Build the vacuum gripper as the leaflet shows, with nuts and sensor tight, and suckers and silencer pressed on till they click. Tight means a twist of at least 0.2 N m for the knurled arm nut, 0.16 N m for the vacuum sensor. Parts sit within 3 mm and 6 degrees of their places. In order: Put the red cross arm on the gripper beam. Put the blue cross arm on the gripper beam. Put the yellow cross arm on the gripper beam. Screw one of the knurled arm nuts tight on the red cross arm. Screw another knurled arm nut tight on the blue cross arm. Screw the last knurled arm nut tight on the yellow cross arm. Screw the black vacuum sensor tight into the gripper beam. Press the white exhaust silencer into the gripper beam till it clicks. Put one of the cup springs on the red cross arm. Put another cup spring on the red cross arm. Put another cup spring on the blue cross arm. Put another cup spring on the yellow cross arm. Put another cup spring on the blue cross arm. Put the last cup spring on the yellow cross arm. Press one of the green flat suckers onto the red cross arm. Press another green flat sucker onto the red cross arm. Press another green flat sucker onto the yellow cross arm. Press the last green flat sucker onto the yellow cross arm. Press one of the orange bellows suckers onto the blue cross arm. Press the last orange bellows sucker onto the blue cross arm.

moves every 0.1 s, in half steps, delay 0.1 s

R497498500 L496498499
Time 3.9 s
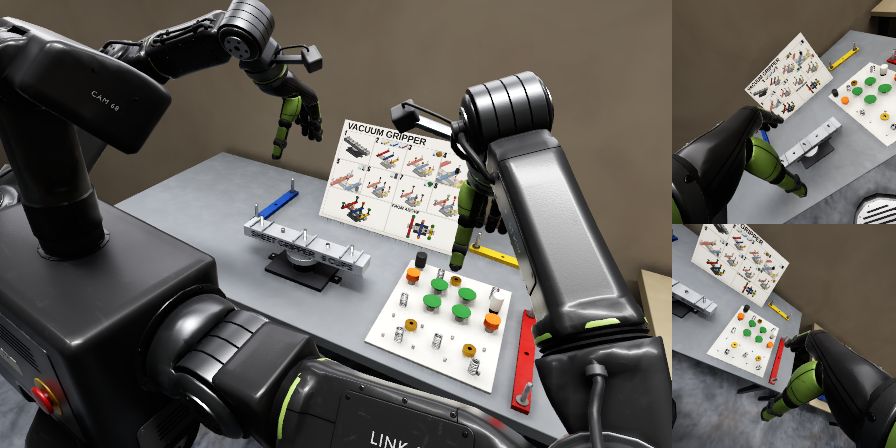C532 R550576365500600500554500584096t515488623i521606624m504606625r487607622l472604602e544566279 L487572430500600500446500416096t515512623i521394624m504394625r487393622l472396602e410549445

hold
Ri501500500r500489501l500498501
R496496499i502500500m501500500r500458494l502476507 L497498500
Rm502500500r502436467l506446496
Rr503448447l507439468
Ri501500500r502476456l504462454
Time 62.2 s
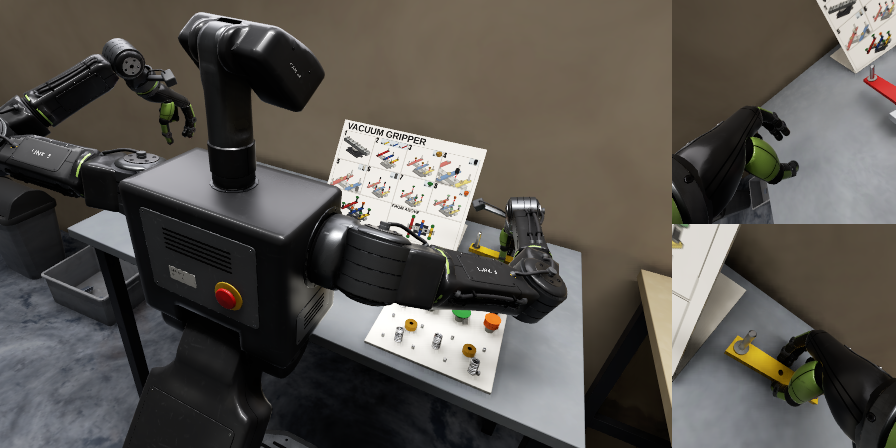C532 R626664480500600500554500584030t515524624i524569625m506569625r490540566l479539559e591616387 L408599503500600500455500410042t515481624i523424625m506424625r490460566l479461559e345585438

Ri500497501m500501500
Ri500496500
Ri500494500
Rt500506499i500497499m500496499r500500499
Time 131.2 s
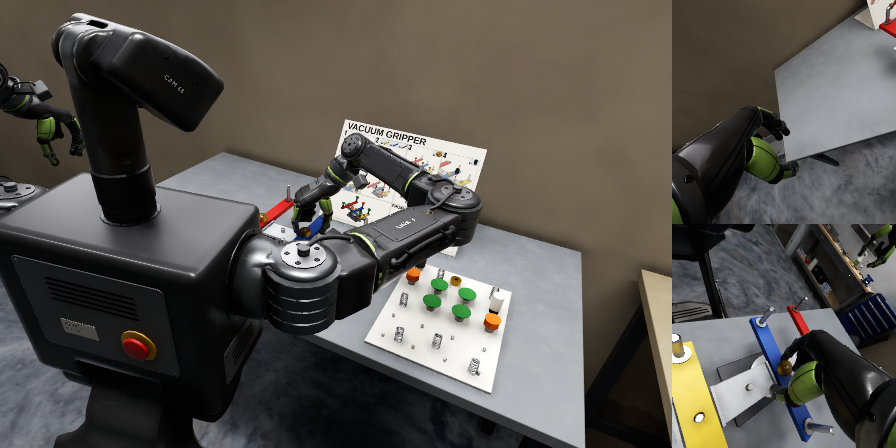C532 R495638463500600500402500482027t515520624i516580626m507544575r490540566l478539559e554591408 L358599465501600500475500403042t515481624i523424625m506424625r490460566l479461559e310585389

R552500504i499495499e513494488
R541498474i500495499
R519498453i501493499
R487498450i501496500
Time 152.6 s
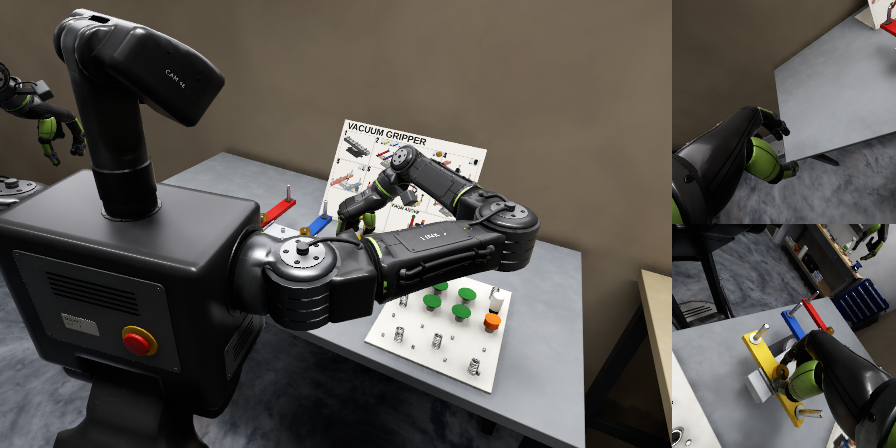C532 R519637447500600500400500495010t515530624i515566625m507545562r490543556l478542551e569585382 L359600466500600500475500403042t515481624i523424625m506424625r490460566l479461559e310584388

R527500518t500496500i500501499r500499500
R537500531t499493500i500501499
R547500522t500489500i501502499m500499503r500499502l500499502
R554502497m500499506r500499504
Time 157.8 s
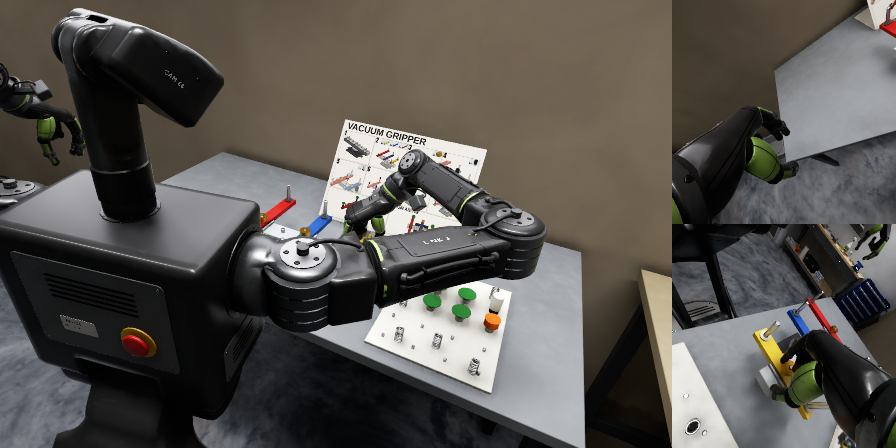C532 R522638446500600500400500494025t515519624i516575626m506543574r490540566l479539559e569586383 L359599465500600500475500403042t515481624i523424625m506424625r490460566l479461559e310584388

R541498525
R550498495i499495500
R535498468i500495500
R515498448i501493500
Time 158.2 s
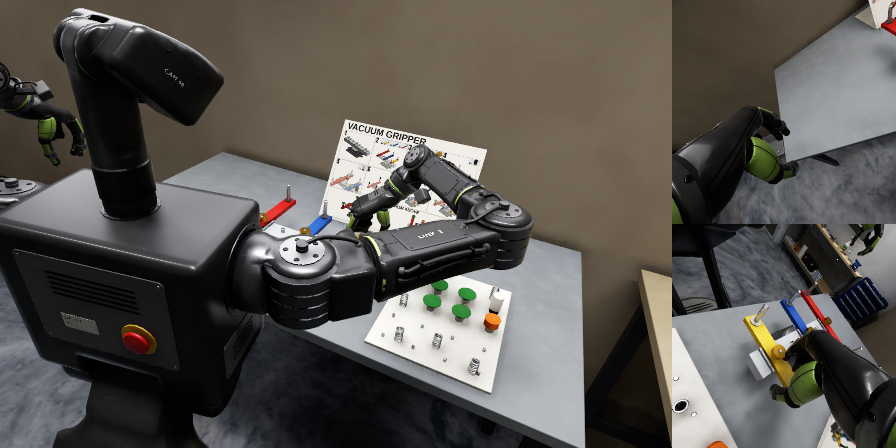C532 R529638451500600501400500495027t515519624i513578625m506543574r490540566l479539559e569587382 L359600466500600500475500403042t515481624i523424625m506424625r490460566l479461559e310584388

R484500447i501496500
R458500463t500503500i501499500
R445498472t501504500i501497500m500500499r500500499e502490490
R451500479t501507499i501494499m500500497r500500497l500500498e502490493
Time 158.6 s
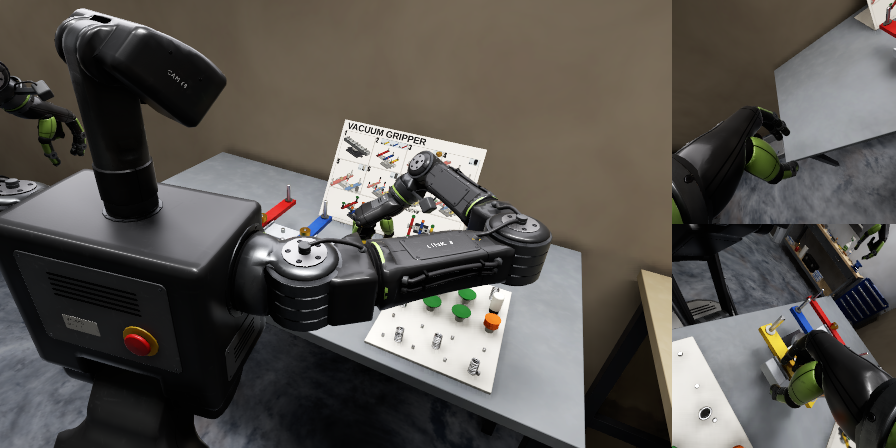C532 R525638442500600501400500495021t515520624i515570625m506543574r490540566l479539559e571586376 L359599465500600500475500403042t515481624i523424625m506424625r490460566l479461559e310584388

R487500512t500506499
R517500552t499500500i499503500m500500501r500500501l500500501
R502500571t499497501i499506501
R474498570
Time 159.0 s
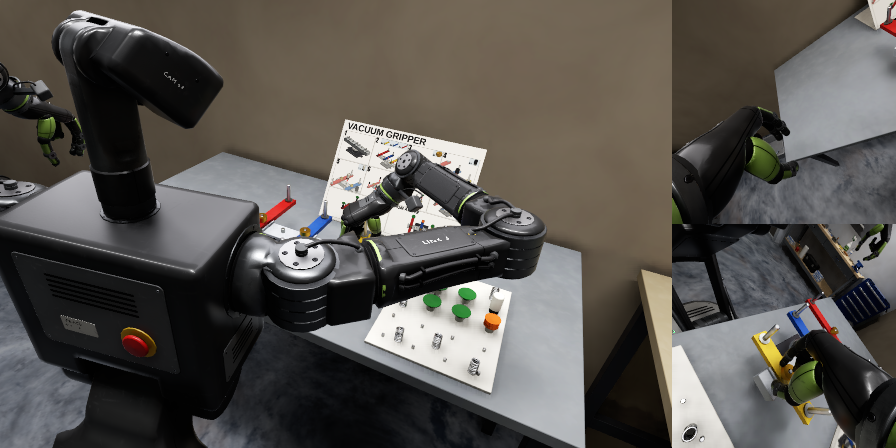C532 R522638446499600499400499494019t515525624i516574626m506543573r490540565l479539559e568586384 L359599465500600500474500403042t515481624i523424625m506424625r490460566l479461559e310585389

R460498515i499496500
R464498454
R499496425i500499500e526494436
R528496423
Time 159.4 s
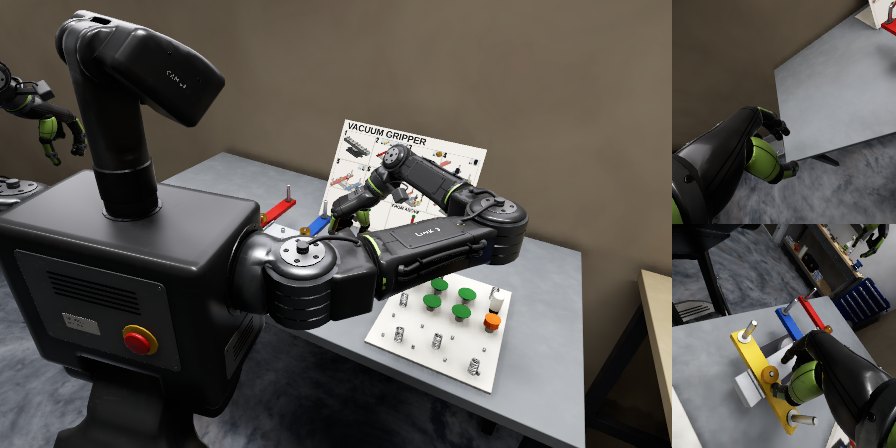C532 R515638447500600501400500495025t508518624i515571626m506543574r490540566l479539560e569586382 L359600466500600500475500403042t515481624i523424625m506424625r490460566l479461559e310585388

R525498447t508508500
Rt503503500
Rt501501500
R500500503
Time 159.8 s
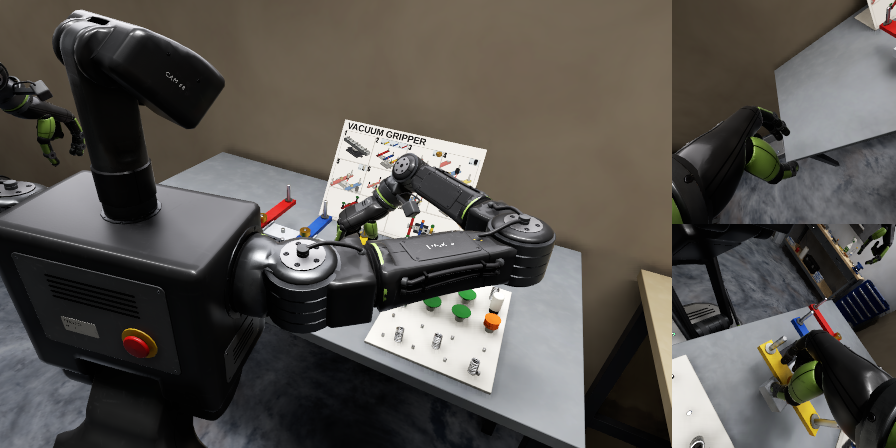C532 R519638438500600501400500495019t516523625i515571625m506543574r490540566l479539560e571586375 L359599465500600500475500403042t515481624i523424625m506424625r490460566l479461559e310584388

hold
hold
hold
R503498497
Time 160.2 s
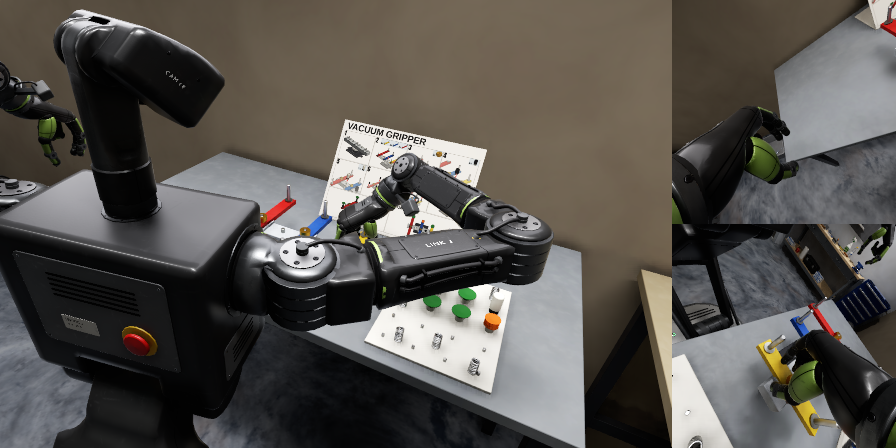C532 R519638439500600500400500495019t516523625i515571625m506543574r490540566l479539560e571586376 L359599466500600500475500403042t515481624i523424625m506424625r490460566l479461559e310584389

hold
hold
hold
R518498532
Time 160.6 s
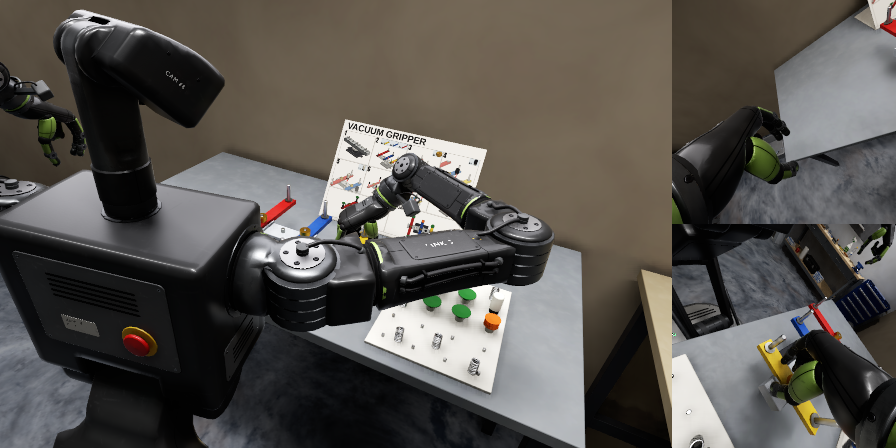C532 R519638439500600500400500495019t516523625i515571625m506543574r490540566l479539560e571586375 L359599466500600500475500403042t515481624i523424625m506424625r490460566l479461559e310584389

R530498562
R505500574
R473500565
R458500514i499494499e490494522
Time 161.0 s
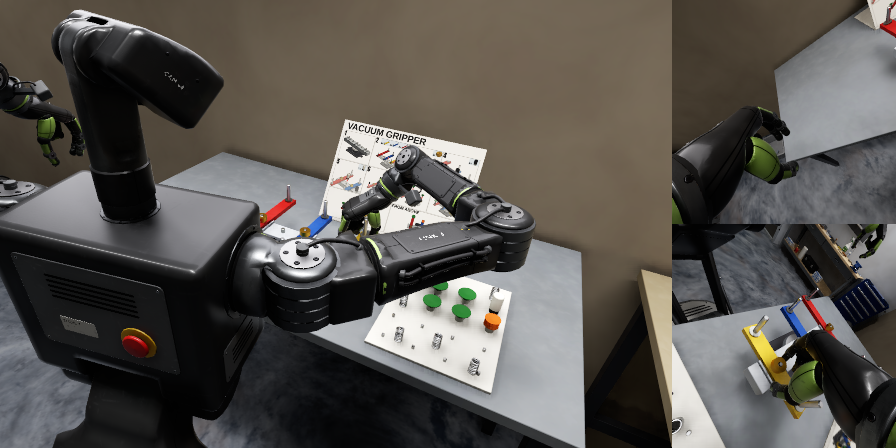C532 R520638452500600500400500494020t516523625i515572626m506543574r490540566l479539560e567587388 L359599465500600500475500403042t515481624i523424625m506424625r490460566l479461559e310584388

R461498454e513490469
R498496423i500499500
R532498425
R545500475t508506500
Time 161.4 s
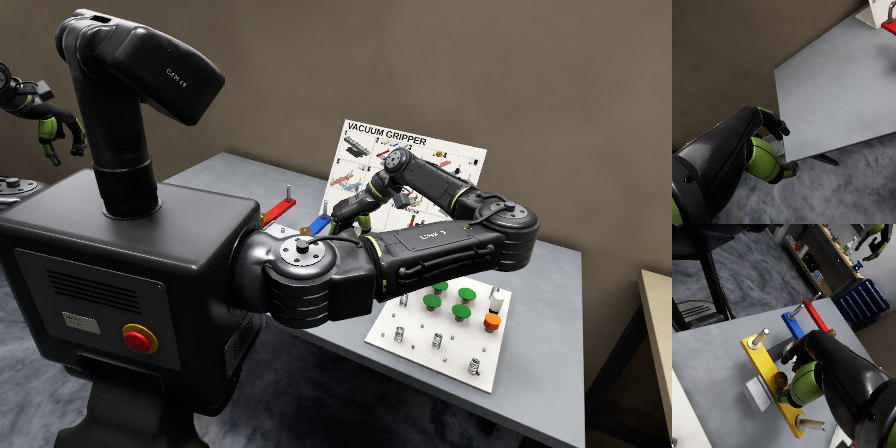C532 R518638441500600500400500494021t513521625i515571625m506543574r490540566l479539560e571586378 L359600466500600500475500403042t515481624i523424625m506424625r490460566l479461559e310584388

R539500540t503503500
R502500574t501500500
R468500572e473496565
R459500526i498495499e490492522
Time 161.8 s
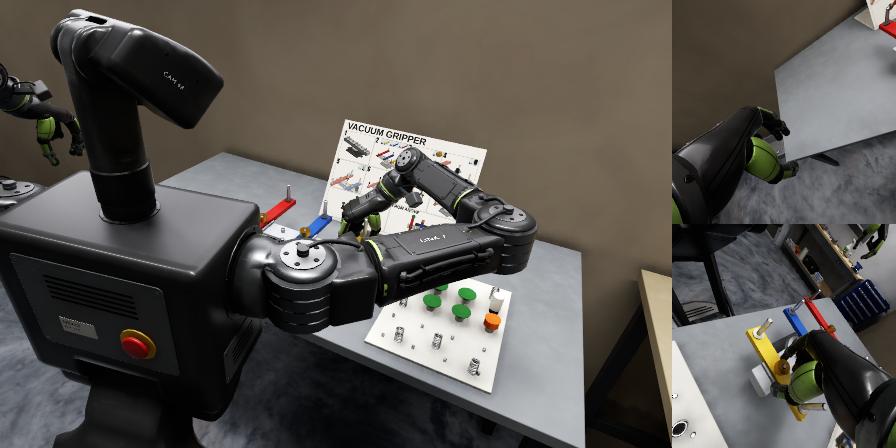C532 R520638452500600500400500494020t515523625i516572626m506543574r490540566l479539560e567586387 L359599465500600500475500403042t515481624i523424625m506424625r490460566l479461559e310584388

R464500457e511494474
R498498423e526498436
R530498426
R544498474t508507500
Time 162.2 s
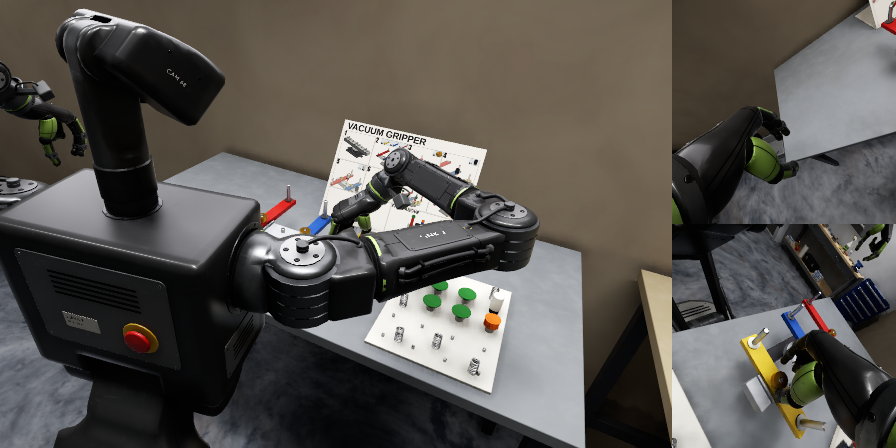C532 R518638441500600500400500495022t513520625i515571625m506543574r490540566l479539560e571586378 L359600466500600500475500403042t515481624i523424625m506424625r490460566l479461559e310584388

R539498540t503503500
R505500574t501501500
R471500569i499499500
R459498521i499494500e490494522
